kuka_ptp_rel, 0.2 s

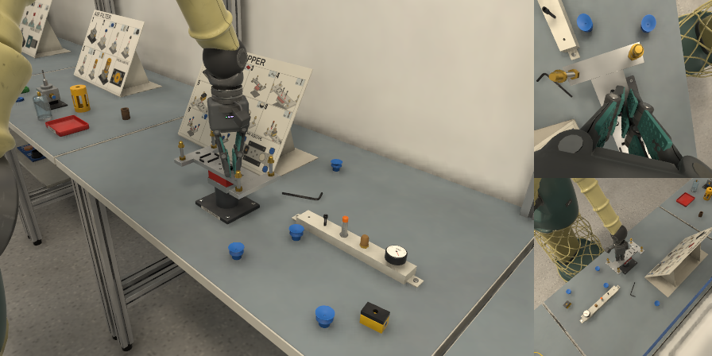R joints 144 -11 3 115 10 -32 140, 653 -144 126, -5 -5 -100, -64 77 0, 8. Torso joints 643. Camera -62 -647 576, 76 44 -48, 50 -87 -1

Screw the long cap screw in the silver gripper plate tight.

GRIP(23.1)
